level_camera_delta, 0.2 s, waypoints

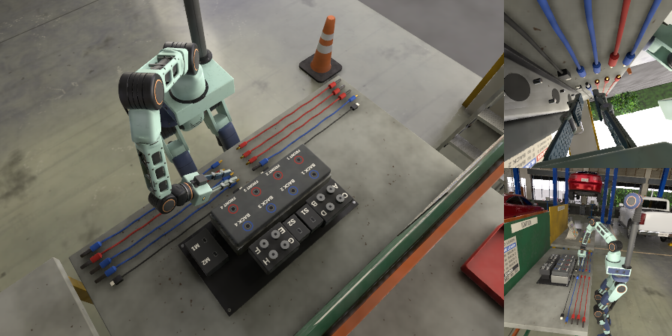R -98 1083 580, 67 50 55, -63 0 77, 25. Base. Camera 1161, -1 87 50, 100 1 0

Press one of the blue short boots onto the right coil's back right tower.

R500510500500500501500 B500500500
